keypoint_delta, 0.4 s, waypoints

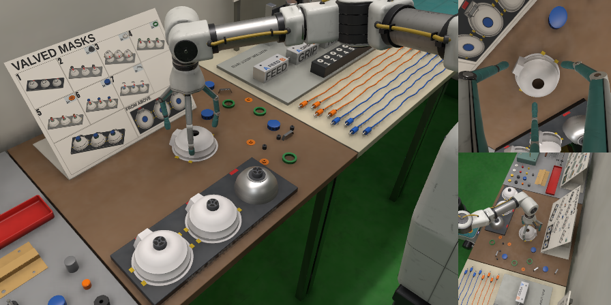R -99 679 832, 0 100 0, 90 0 -43, 129, tips 0 -70 199, 62 36 199, -61 36 199. Base. Camera 719, 0 67 74, 100 0 0

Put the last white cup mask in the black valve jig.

R500523500516500494483501507t500510500i492495500m508495500 B500500500
